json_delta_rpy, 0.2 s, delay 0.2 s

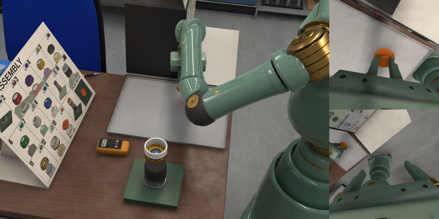R 380 -158 348, 0 0 -100, 0 -100 0, 110. L 473 126 68, 1 0 -100, -82 -58 0, 26. Base. Camera -87 1172 1032, 39 -63 -67, -84 -54 3

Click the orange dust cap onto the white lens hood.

{"left": {"position": {"x": -1.6, "y": 4.0, "z": 38.6}, "grip": 0.17}}
